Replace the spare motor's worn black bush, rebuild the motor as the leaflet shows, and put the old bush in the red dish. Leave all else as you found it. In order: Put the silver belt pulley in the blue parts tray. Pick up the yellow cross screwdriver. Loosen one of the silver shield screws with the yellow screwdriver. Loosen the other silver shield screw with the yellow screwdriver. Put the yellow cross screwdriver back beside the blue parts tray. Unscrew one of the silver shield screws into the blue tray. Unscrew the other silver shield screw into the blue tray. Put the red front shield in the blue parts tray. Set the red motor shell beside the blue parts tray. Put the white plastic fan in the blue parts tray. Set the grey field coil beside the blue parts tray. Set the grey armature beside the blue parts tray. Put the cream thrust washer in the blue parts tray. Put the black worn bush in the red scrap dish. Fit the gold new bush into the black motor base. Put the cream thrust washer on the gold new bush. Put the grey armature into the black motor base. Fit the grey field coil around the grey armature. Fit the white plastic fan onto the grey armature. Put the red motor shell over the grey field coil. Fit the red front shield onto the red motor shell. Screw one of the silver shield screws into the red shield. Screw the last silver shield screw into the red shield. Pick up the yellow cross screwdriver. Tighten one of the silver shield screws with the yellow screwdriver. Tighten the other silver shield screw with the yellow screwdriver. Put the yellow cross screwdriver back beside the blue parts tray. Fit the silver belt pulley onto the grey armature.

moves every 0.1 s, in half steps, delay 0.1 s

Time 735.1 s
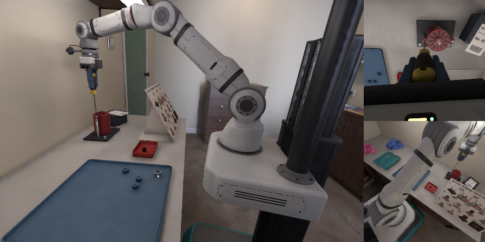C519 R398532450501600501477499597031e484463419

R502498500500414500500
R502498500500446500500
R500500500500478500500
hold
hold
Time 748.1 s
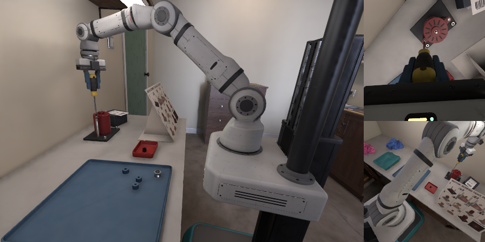C519 R398533448500600500571500570031e485463419

R498508502498558498500
R500510498500558500500
R500510500500558500500
R500508500500558500500
R498510502498558498500
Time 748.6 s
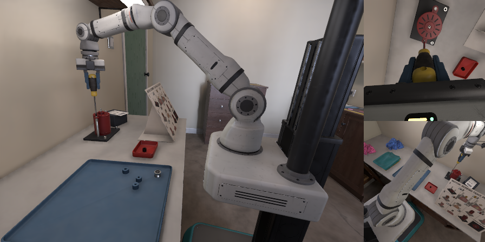C519 R398533448501600499596500527031e484463419

R500510500500558500500
R500510500500558500500
R500508500500558500500
R500510498500558500500
R500510500500556500500
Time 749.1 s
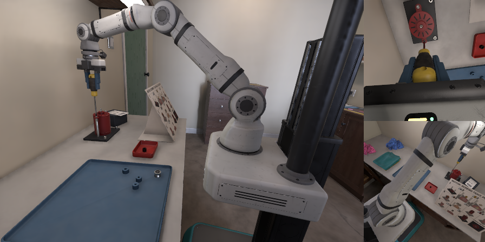C519 R398533448500600499597500477031e485462419

R498510500500556498500
R498510502498558498500
R500510500500558500500
R500508500500558500500
R500510500500558500500
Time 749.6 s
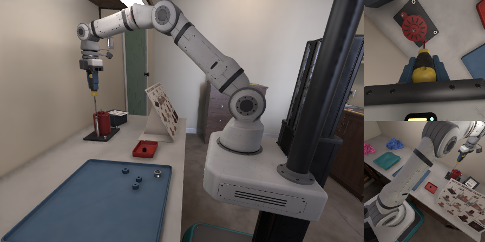C519 R397533448499600499575500434031e485462419

R498504500500544498500
R500500500500518500500
R500498500500498500500
R500498500500492500500
R500496500500492500500
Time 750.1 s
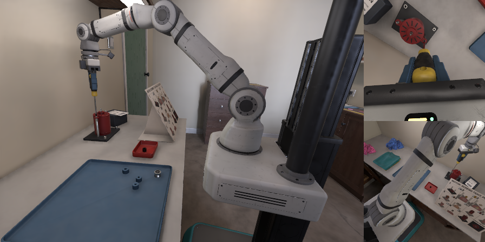C519 R397533448499600499563499423031e485462419

R500494500
R500492500
R500492500
hold
hold
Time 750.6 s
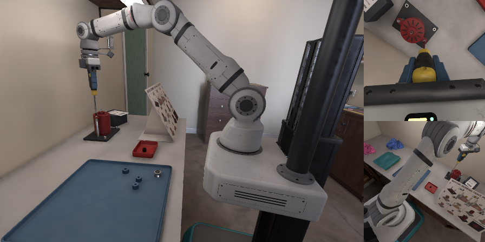C519 R397532448500600499565499424031e485462419

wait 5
R502498500500480500500
R500498500500446500500
R500498500500420500500
R500500500500412500500
R502500500500410500500
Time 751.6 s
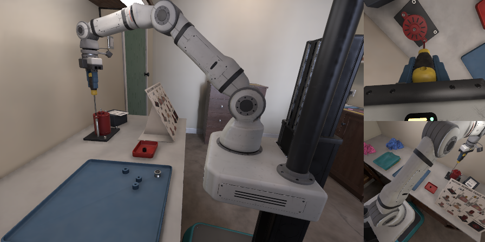C519 R397532448500600499589499455031e485463419

R500500500500408500500
R500500500500408500500
R500500500500410500500
R500498500500410500500
R500498500500408500500
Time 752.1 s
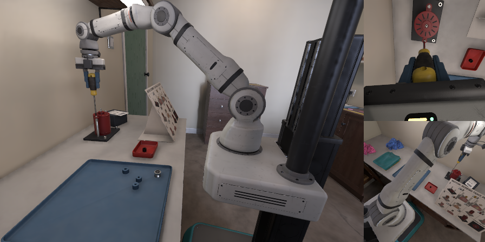C519 R398532448501600499595499533031e484463419

R500498500500408500500
R500498500500410500500
R504498501500410502500
R504500501500408502500
R500498502500408500500
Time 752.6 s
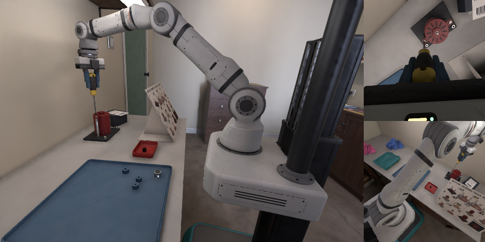C519 R398532449501600500542500591031e485463419

R500498498502408500500
R499500496502410500500
R500498500500410500500
R500498502500410500500
R498500502500408500500
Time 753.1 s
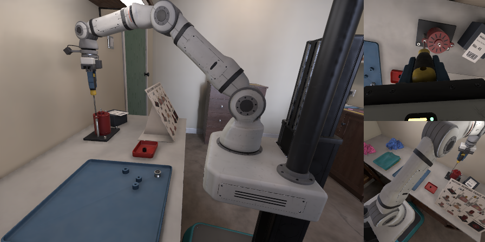C519 R398532449500600501464499593031e484463419

R500498500500428500500
R500498500500462500500
R500500500
hold
hold
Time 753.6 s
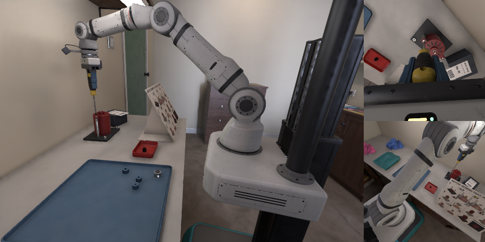C519 R397532450500600501430499571031e484463419

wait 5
R502498500
hold
hold
R502500502500498500500
hold
